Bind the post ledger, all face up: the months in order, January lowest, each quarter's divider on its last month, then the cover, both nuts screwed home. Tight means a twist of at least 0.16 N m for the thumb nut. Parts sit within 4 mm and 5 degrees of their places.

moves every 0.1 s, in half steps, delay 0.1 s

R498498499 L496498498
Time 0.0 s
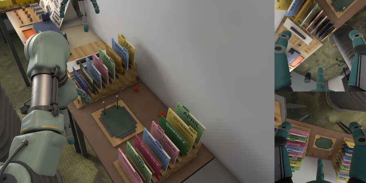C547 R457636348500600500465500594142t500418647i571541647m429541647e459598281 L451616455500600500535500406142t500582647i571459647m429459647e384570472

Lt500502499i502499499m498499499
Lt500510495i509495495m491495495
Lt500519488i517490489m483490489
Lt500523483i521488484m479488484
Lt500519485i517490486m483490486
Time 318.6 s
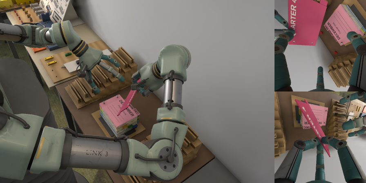C547 R511650396463586535485457589000t500494645i508506646m495502645e519622310 L484654411567573490428561466138t500577647i566461646m433462646e396643457

R500498509502516510500 L563506473512546457500
L558516477509538464500
L545518482507528472500
L528510489
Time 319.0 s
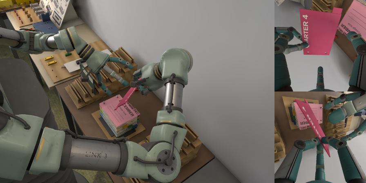C547 R511650399461582541500455589000t500494645i508506646m495502645e518624309 L494653406578557474439578489138t500577647i566461646m433462646e393648453

hold
hold
hold
hold
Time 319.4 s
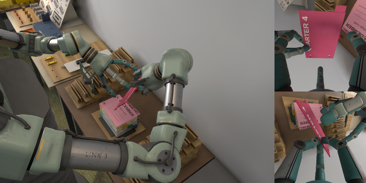C547 R511650399461582541500455589000t500494645i508506646m495502645e518624309 L497654405580553471443582493138t500577647i566461646m433462646e393650452

hold
hold
R499498497 L498500499
L497500496
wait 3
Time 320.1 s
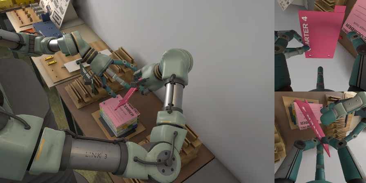C547 R511650398461582541500455589000t500494645i508506646m495502645e518624309 L497655404580553471443582493138t500577647i566461646m433462646e392650451

L498498499
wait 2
L509502500501506498500
L521508499501510498500
L534516495501514498500
L540522491501512498500
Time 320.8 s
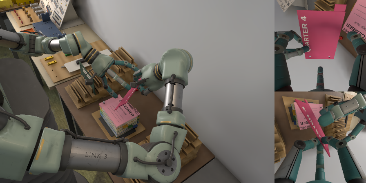C547 R511650398461582541500455589000t500494645i508506646m495502645e518624309 L499656404579553469443582494138t500577647i566461646m433462646e393650451

L537520489501510498500
L529516490
L517508493
hold
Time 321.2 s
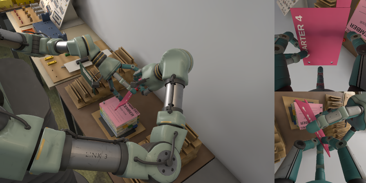C547 R512650398461582541500455589000t500494645i508506646m495502645e518624309 L504659403578552465443582498138t500577647i566461646m433462646e397650450

hold
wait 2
Lt500494501i493505502m505502501
hold
Lt500494501i493504501m505502500
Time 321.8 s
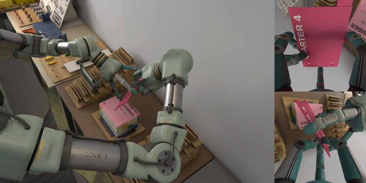C547 R511650398461582541500455589000t500494645i508506646m495502645e518624309 L505659403578552465443582498136t500576647i565462647m434462646e398650450

L496498498t500495500i495503500m504502500
Lt500496500i496502500m504502500
Lt500496500i495503500m503502500
Lt500495500i495504500
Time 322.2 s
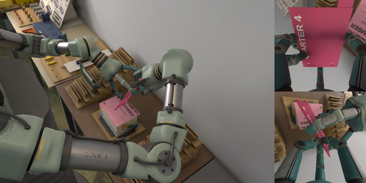C547 R511650398461582541500455589000t500494645i508506646m495502645e518624309 L505659402578552465443582498121t500569647i558466648m440465647e398650450

Lt500494500i495504500m502501500
Lt500493500m503502500
Lt500491501m504503500
Lt500489501m505504500
Lt500487501m505504500
hold
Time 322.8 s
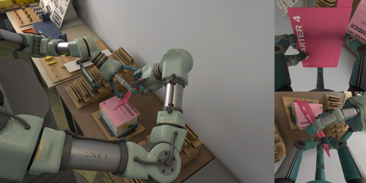C547 R511650398461582541500455589000t500494645i508506646m495502645e518624309 L505660402578553465443582498117t500565647i558465647m442466646e398650450

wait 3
L498494499
hold
hold
R496500498t500512493i483489489m516491489
R496502500t500499500i499500500m501500500 L496496500
Rt500498500i501501500m499501500 L495498502
R495504502t500498500i502501500m498501500 Lm500500501
Rt500497499i502501499m497502499 L495498502m500500502
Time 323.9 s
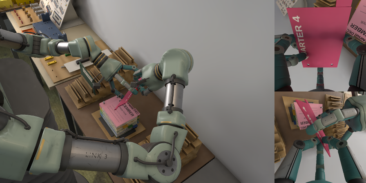C547 R512650398461582542500455589001t500493646i509507647m494503646e518624309 L505660403578553465443582498117t500565647i558465647m442466646e398650450

Rt500493500i506502499m493504500 L495500502m502501503
R500490496t500488500i511504499m490506500 L493506505499498502500i495507501m503503503
R506480487500498500500t500490501i511504500m491506501 L488514505498496504500t500491501m505505502
R514468471502492496500t500493501i505501501m494504501 L484522505496486512500i494508501m505506500
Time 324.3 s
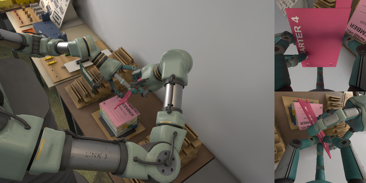C547 R511650398461582541500455589016t500485646i515510646m488507646e518624309 L505660403578552465443582498118t500563647i558463646m440465648e397650450

R519464453501484494500 L481528502496476522500
R519470429501468485500i498499500 L481528493492462534500
R519484407497454479500m499501500 L485528486489450544500
R518498393498440472500 L485528481489444550500
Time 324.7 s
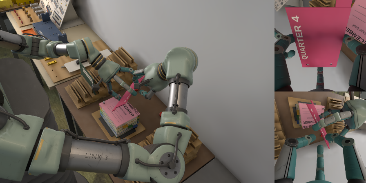C547 R514646393461583539493455589028t500478647i520511647m482510646e520621305 L502664404576559471437577490117t500563648i558464646m441466647e397652448

R516508383497434470500e505486445 L486528479489440553500
R514514382496428467500 L487528482489438555500
R510516385496428467500 L487528482489436555500
R510514395497426465500 L486530484488436556500
